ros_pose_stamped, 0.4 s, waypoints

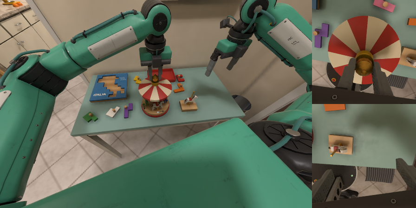R 385 -431 239, 0 0 -100, 0 -100 0, 110. L 468 -161 219, 2 1 -100, -22 -97 -1, 28. Camera 123 -30 518, 55 -22 -81, -37 -93 0
right_pose: {position: {x: 0.3846, y: -0.4311, z: 0.2388}, orientation: {x: -1.000, y: 0.000, z: 0.001, w: 0.001}}
right_gripper: {position: 0.1100}
left_pose: {position: {x: 0.4677, y: -0.1610, z: 0.2188}, orientation: {x: -0.994, y: 0.113, z: -0.011, w: 0.005}}
left_gripper: {position: 0.0284}

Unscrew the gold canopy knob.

right_pose: {position: {x: 0.3847, y: -0.4311, z: 0.2387}, orientation: {x: -1.000, y: 0.000, z: 0.000, w: 0.000}}
left_pose: {position: {x: 0.4683, y: -0.1608, z: 0.2209}, orientation: {x: -0.994, y: 0.112, z: -0.010, w: 0.006}}
left_gripper: {position: 0.0263}
